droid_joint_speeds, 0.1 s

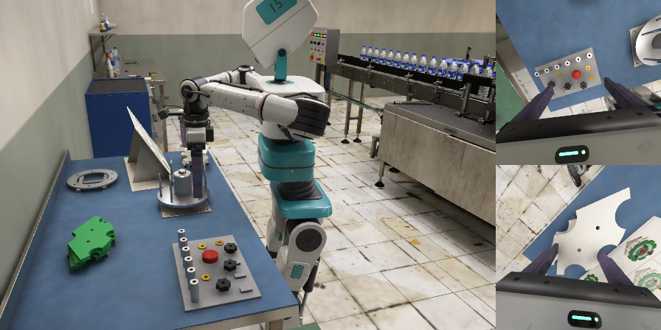R joints 114 75 -119 107 -86 83 -111, 411 -409 113, 1 -1 -100, 63 77 0, 97. L joints -19 108 34 113 112 -96 33, 360 387 255, 0 0 -100, 0 -100 0, 128. Torso joints 403. Base. Camera 324 1375 699, -9 -92 -37, -100 10 1

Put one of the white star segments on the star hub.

[0.15, -0.55, 0.19, 0.31, 0.34, 0.12, 0.59, 0.32, 0.01, 0.00, 0.01, -0.01, 0.01, -0.01, -0.01, 0.00, -0.006, 0.000, 0.000, 0.00]
